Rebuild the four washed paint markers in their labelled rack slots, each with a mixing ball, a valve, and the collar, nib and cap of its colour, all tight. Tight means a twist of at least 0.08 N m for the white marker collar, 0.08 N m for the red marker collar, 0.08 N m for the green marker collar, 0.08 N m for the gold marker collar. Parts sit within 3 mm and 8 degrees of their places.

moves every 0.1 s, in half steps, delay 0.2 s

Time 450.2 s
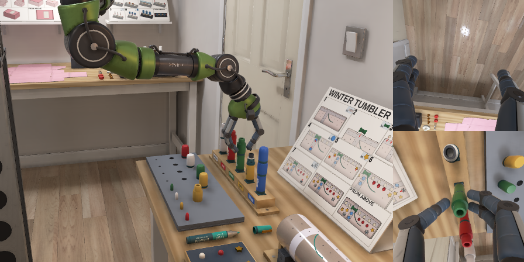C519 R534604522500600500402500480029t500477645i512522646m488522647e440530484 L384568720500600500406500465126t500575645i512426647m488426647e393511639

Rt500505500i500495500m500494500
Rt500505500i500495500
Rt500504499i500497499m500497499
Rt500511495i500492497m500491496
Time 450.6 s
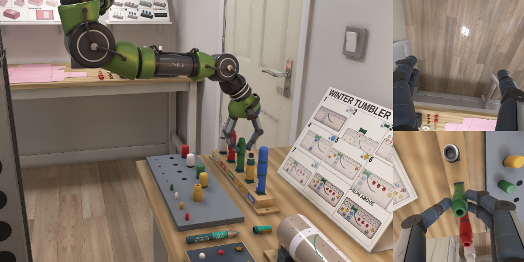C519 R534604522500600500402500480020t500481645i512518647m488518647e440530484 L384568720500600500406500465126t500575645i512426647m488426647e393511639

Rt500517491i500486494m500486493
Rt500516492m500486494
Rt500517492i500486494m500486494
R499498497i500485494
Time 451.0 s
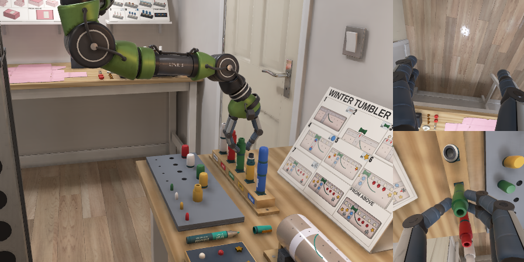C519 R534604521500600500402500480016t500483644i512517646m488516646e440530484 L384568720500600500406500465126t500575645i512426647m488426647e393511639

Rm500486494
Rt500517492
hold
hold
R499498497500508500500
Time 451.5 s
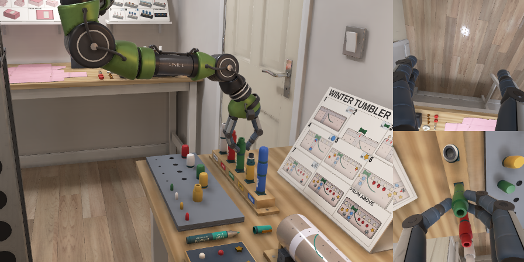C519 R534604521500600500402500480015t500484644i512517646m488515646e440530484 L384568720500600500406500465126t500575645i512426647m488426647e393511639

R499498497500516500500
R499500497500528500500
R499500497500536500500
R499500497500542500500
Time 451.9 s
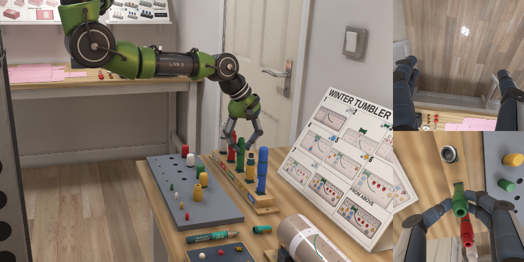C519 R534604521500600500401500486015t500484644i512517646m488515646e440530484 L384568720500600500406500465126t500575645i512426647m488426647e393511639

R502498496501546498500
R502498496501546498500
R499498497500546500500
R499498497500546500500
